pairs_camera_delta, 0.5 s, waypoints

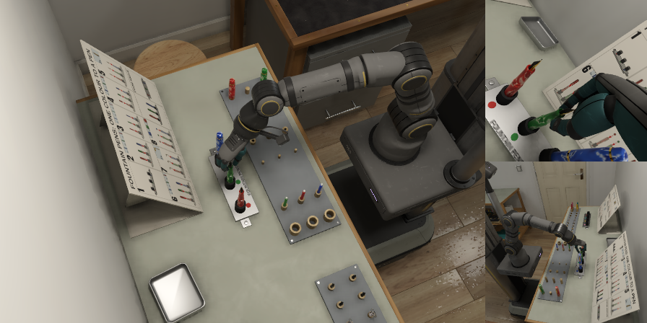R -27 8 1294, -2 42 91, -81 53 -26, 4, tips 13 28 105, 13 53 106, 5 37 62. Base. Camera 2148, 3 -43 -90

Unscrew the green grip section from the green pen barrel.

position x=-1 y=+1 z=-1 rotation rx=-0.2 ry=-7.0 rz=-14.0 grip=-4 thumb thumb_x=-1 thumb_y=+1 thumb_z=+0 index index_x=+1 index_y=-10 index_z=-2 middle middle_x=+0 middle_y=+0 middle_z=+0 | base forward=+0 left=+0 turn_left=+0.0
